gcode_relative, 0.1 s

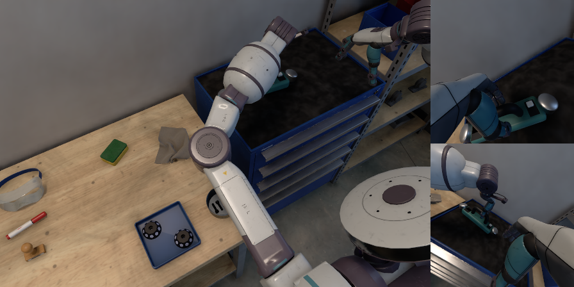R 590 -321 329, 0 0 -100, 100 0 0, 119, tips 21 -13 152, 30 130 154, 6 130 155. L 863 -178 176, -13 -5 -99, -99 1 13, 47, tips 21 -24 153, 30 -91 155, 6 -93 155. Camera 121 438 1032, 51 -26 -82, -49 -87 -3

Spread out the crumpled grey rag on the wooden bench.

T1 G91 G1 X0.0 Y-0.1 Z0.0
T2 G91 G1 X0.4 Y12.9 Z17.1 A0.1 B-0.2 C0.0 S46.5
